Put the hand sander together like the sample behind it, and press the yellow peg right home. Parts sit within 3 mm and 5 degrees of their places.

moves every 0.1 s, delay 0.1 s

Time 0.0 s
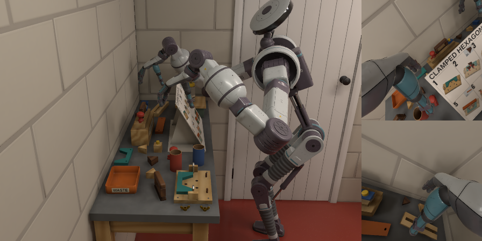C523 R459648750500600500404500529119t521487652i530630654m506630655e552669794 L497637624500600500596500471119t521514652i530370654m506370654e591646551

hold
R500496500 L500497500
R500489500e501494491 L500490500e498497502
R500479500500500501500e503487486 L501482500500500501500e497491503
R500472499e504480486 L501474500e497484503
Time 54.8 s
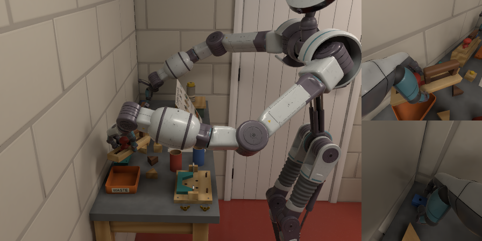C523 R445700802471596505506496600014t524533633i526581635m508554593e560593765 L442666572521592533586498450052t521481653i529409655m505409655e562636526

Rt500505498i501494497m500499496
Rt501508497i502491496
Ri501493497m500500496
R501498499t501509497i501491497m500500496 L500497501m501512497
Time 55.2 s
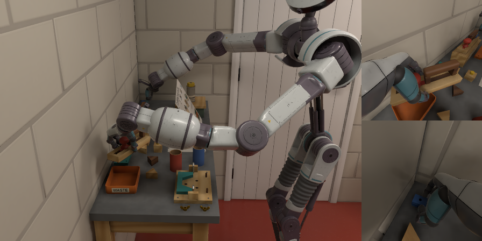C523 R445700802471596505506496600012t524534632i526580634m508553589e560593765 L442666572521592533586498450052t521481653i529409655m505409655e562636526

R501489495m500500496 L500489508501499500500
R502478488500498500500m500500496 L500479517501499499500
R504468475500496500500m500500496 L500467526e492490502
R507465463500494500500e511471515 L501461529500499499500e490487504
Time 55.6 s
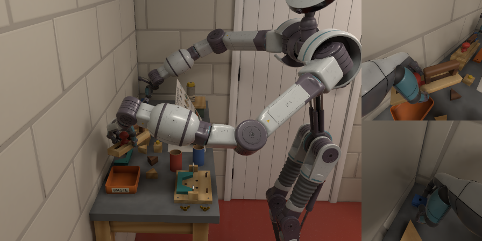C523 R445694798471595505504496600011t524535633i526580635m509554584e561590767 L442660577521592534587498451052t521481653i529409655m506409655e561636527

R509466453500492500500m500500496e513476515 L502466525e491490505
R508466448499492500500e514485515 L501475519501499499500
R509470446499492499500 L501489510
R508470446500491499500m500502499
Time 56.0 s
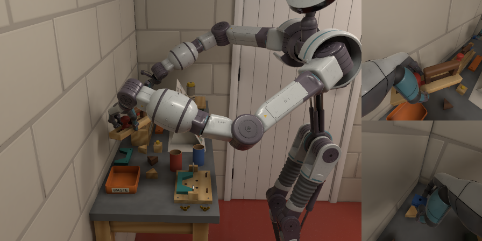C523 R449679777470595502493496600011t524535633i526580635m509554580e567580774 L443648587522591534588497452052t521481653i529409655m506409655e558631529

R507468445500491500500e504483503
R508470444499491500500e501483500
R509473442499491499500e498486497
R510475440499491499500e495488495
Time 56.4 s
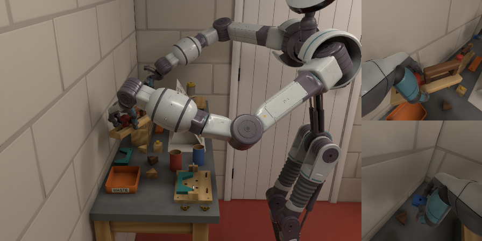C523 R452666754469595498480496598012t524535633i526580635m509556579e569574776 L443647587522591534588497452052t521481653i529409655m506409655e557631529

R511476439499491500500e494487493
R512478438499491500500e492488491
R510479439499490499500e489489488
R508482440500490499500e486491486
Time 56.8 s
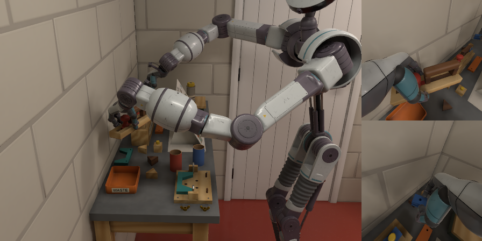C523 R456656728469595494468496595012t524535633i526580635m509556579e567568773 L443647588522591534588497452052t521481653i529409655m506409655e557631529

R507485440500491500500e484492483
R507487439499491500500e483492480
R508488437499490500500e482492477
R510491436500490499500e480494475
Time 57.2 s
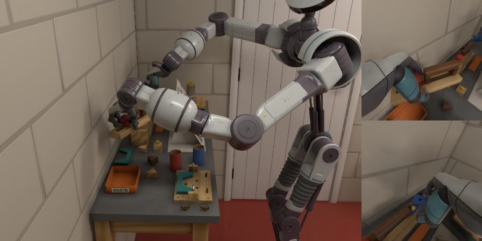C523 R459650702470595489455496589012t524535633i526580635m509556579e560565766 L443647588522591534588497452052t521481653i529409655m506409655e557631529

R511495436500490499500e479496473
R510496437499490500500e480497472
R509494437499490500500e481496470
R510494437499490500500e480496467
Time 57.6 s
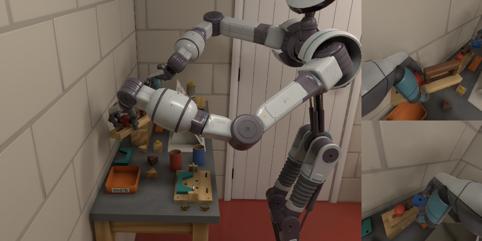C523 R462647674472595485442496581012t524535633i526580635m509556579e551563755 L443647587522591534588497452052t521481653i529409655m506409655e557631529

R510495435499490500500e479497464
R510497434500491500500e479499461
R507498437500491501500e481500460
R504500443499491501500e484501463
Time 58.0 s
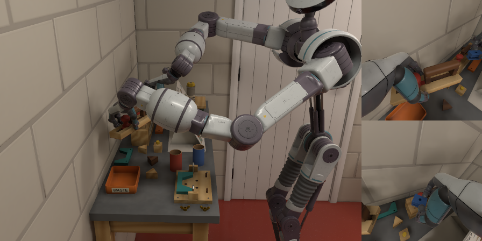C523 R466646646475595482431496573012t524535633i526580635m509556579e542561739 L443648588522591534588497452052t521481653i529409655m506409655e557632529

R500503455499494500500e487503468
R497503467499497500500e490504474
R496501480
R498502490
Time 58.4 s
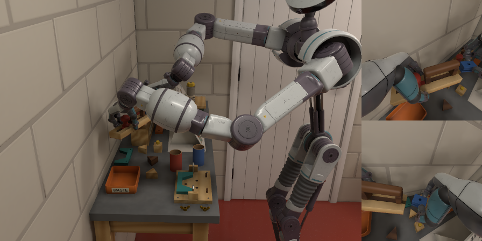C523 R466646629476595479426496567012t524535633i526580635m509556579e536562725 L443648587522591534588497452052t521481653i529409655m506409655e557631529

hold
hold
hold
R500500500
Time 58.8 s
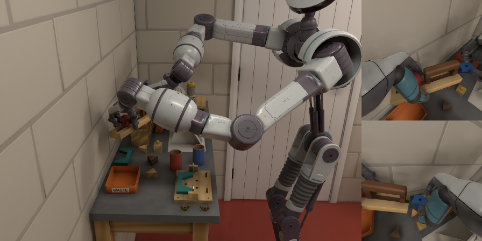C523 R465647626476595479426496567012t524535633i526580635m509556579e535563723 L443648588522591534588497452052t521481653i529409655m506409655e557631529

hold
R500501500499501500500
R500501500498502500500
R500501500498503501500
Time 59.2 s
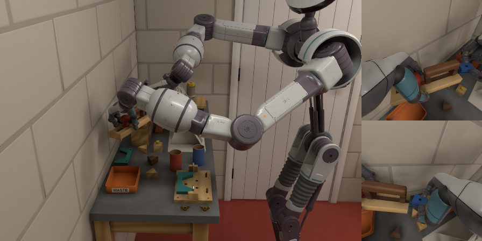C523 R465647626476594478427497568012t524535633i526580635m509556579e535563723 L443648587522591534588497452052t521481653i529409655m506409655e557631529

R499501499498503501500
R499501497
R499501495
R499501495
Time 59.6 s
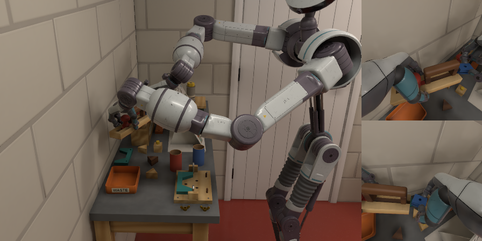C523 R464648625474594477429498570012t524535633i526580635m509556579e535565722 L443648588522591534588497452052t521481653i529409655m506409655e557631529

R499502496
R500503498
R502503499 L500499500
R503502499500498500500
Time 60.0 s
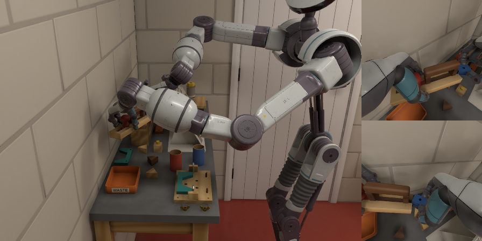C523 R464649624474594477429498570012t524535633i526580635m509556579e534565721 L443648587522591534588497452052t521481653i529409655m506409655e557631529

R503500499500495500500
R502500499500493500500e503496507
R500500499500491500500e503496509
R498500500500489500500e504497512
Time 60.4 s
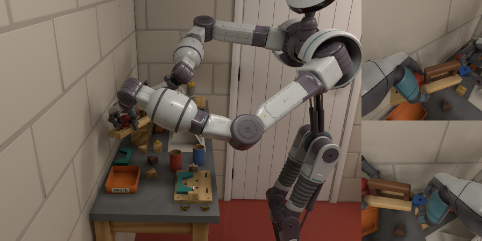C523 R465649623476594475424498564012t524535633i526580635m509556579e535565722 L443648587522591534588497452052t521481653i529409655m506408655e557631529

R497500500499489500500
R495498500499489501500 Lt505467493m500513496
R497499500500493500500
R499500500500497500500
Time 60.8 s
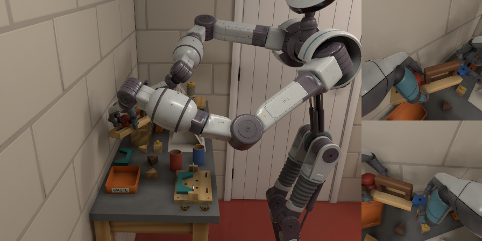C523 R463649623480594472414497552012t525535633i526580635m509556579e536564727 L443647587522591534587497452052t521481653i529409655m506409655e557631529

hold
hold
R501500500
hold
hold
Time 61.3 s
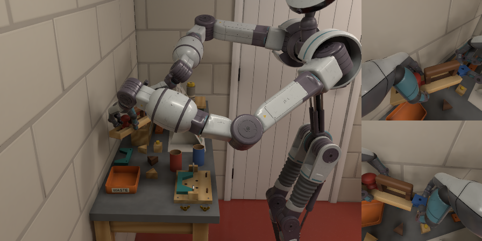C523 R463649623480594471414497551012t525535633i526580635m509556579e536565728 L443648587522591534587497452052t521481653i529409655m506409655e557631529

R501500500
hold
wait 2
R499500499500499500500
R498499497500497499500
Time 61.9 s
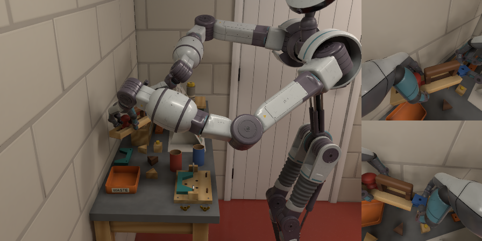C523 R463649623480594471414497551012t525535633i526580635m509556579e536565728 L443648587522591534587497451052t521481653i529409655m506409654e557631529

R497499496501496499500
R497499496501496500500
R497499495
R498499495500499500500
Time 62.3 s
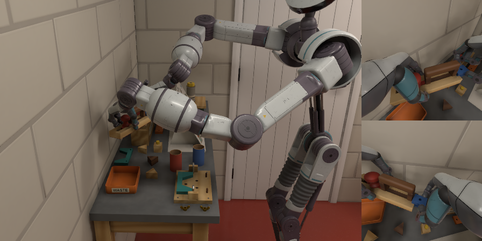C523 R462649621482594471411498546012t525535633i526580635m509556579e536564727 L443648587522591534587497451052t521481653i529409655m506409654e557631529

R498500495
R497500495
R497500495e498497494
R498500494
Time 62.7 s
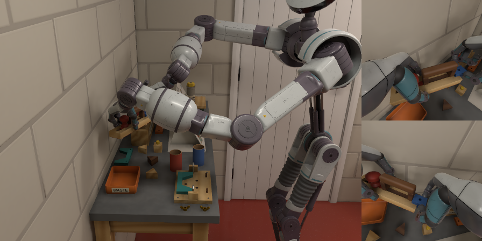C523 R461649619483594471411498546012t525535633i526580635m509556579e536565725 L443648587522591534587497451052t521481653i529409655m505409654e557631529

R498500494
R498500495
R498499496
R498500495
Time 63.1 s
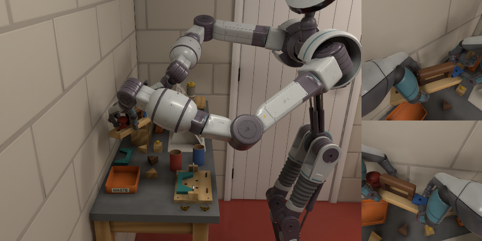C523 R460649617483594471411498546012t525535633i526580635m509556579e535564723 L443648587522591534587497451052t521481653i529409655m505409654e557631529

R498500495
R497500495
R498500495
R499500495
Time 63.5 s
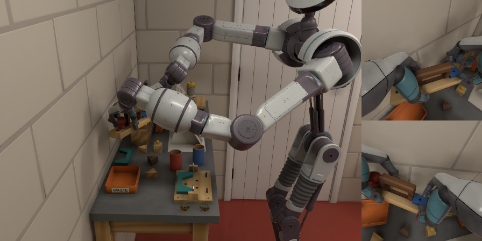C523 R459649615483594471411498546012t524535633i526580635m509556579e534565721 L443648587522591534587497452052t521481653i529409655m505409654e557631529

R499500497
hold
hold
R501499500t500506498i501492497
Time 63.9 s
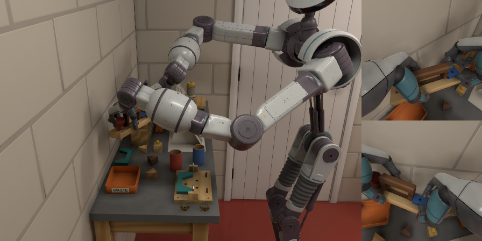C523 R458649614483594471411498546012t524535633i526580635m509556579e534565720 L443648587522591534587497452052t521481653i529409655m505409654e557631529

Rt500502499i500497499
R500498500t500499500i500501500
R500496501
R500488504500499500500t500499500
R501480510501498499500t500499500i500500499e505485510 L501500499
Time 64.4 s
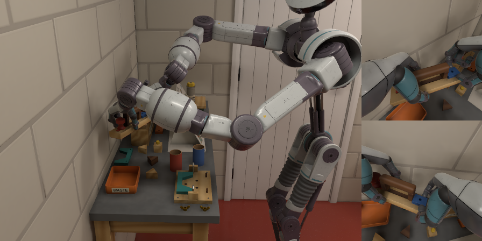C523 R458648614483594471411498546014t524534633i526582635m509556579e534565720 L443648587522591534587497452052t521481653i529409655m505409654e557631529

R503473524503497499500t500497500i500502499e510478521 L505505492500499500500
R504471538504495498500t500493501i499507500m500499505e515478533 L511511483500498500500
R505476546505494497500t500495500m500500507e519482540 L518518473500497499500
R506481549506493497500m500500507e521485541 L522522468501496499500
